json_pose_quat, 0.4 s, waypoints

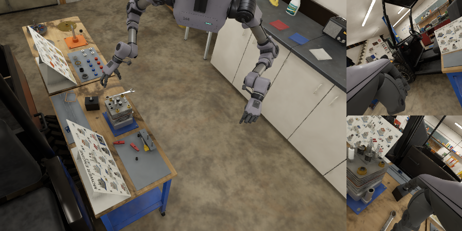R 278 -456 160, 6 0 -100, 81 -58 4, 96, tips 15 -13 123, 26 105 124, 5 106 125, -11 41 66, -27 37 60. L 435 359 270, 32 -14 -94, -94 9 -34, 0, tips 21 -44 80, 20 -47 125, 5 -44 74, -11 -40 66, -27 -37 60. Base. Camera 1283 101 1256, -62 -8 -78, -24 97 9
{"right": {"position": [0.278, -0.456, 0.160], "rotation": [0.011, 0.889, 0.457, 0.025], "gripper": 0.096, "thumb": [0.015, -0.013, 0.123], "index": [0.026, 0.105, 0.124], "middle": [0.005, 0.106, 0.125], "ring": [-0.011, 0.041, 0.066], "little": [-0.027, 0.037, 0.060]}, "left": {"position": [0.435, 0.359, 0.270], "rotation": [0.075, -0.653, 0.736, -0.163], "gripper": 0.000, "thumb": [0.021, -0.044, 0.080], "index": [0.020, -0.047, 0.125], "middle": [0.005, -0.044, 0.074], "ring": [-0.011, -0.040, 0.066], "little": [-0.027, -0.037, 0.060]}, "base": [0.000, 0.000, 0.000]}

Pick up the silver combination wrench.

{"right": {"rotation": [0.016, 0.889, 0.458, 0.024], "index": [0.025, 0.105, 0.125], "little": [-0.027, 0.037, 0.059]}, "left": {"position": [0.436, 0.359, 0.270], "rotation": [0.075, -0.654, 0.735, -0.163], "thumb": [0.021, -0.045, 0.081], "index": [0.021, -0.047, 0.125]}, "base": [-0.007, 0.050, -0.162]}
